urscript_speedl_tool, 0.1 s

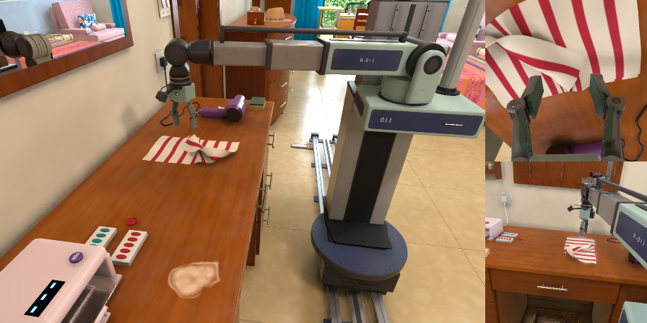R -190 408 915, 0 100 0, -91 0 42, 57. Base. Camera 505, 0 52 86, 100 -1 0

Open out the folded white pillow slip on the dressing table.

speedl(in_tool([-0.012, -0.033, 0.161, 0.00, 0.04, 0.21]), a=5)
rq_move(99)
set_base([0.000, 0.000, 0.00])
